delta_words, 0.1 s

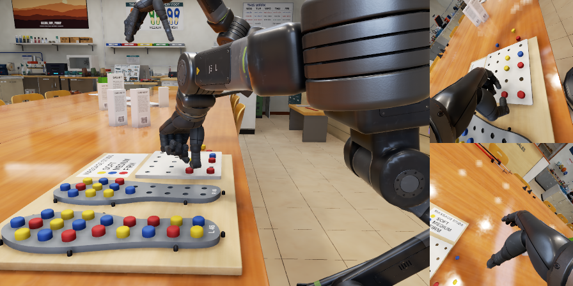R -180 -93 901, 0 100 0, -100 0 6, 96, tips 15 -12 123, 21 106 124, 4 106 125, -13 107 122, -28 104 102. L -54 198 632, 0 100 0, 45 0 -89, 11, tips 17 -28 106, 18 -65 107, 6 -43 74, -10 -40 66, -21 -39 60. Camera 230, 0 22 97, 100 -1 0

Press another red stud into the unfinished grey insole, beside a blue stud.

R right 0 tipaway 0 L down 1 open 1t500500500i500500500m500500500r500500499l500500500
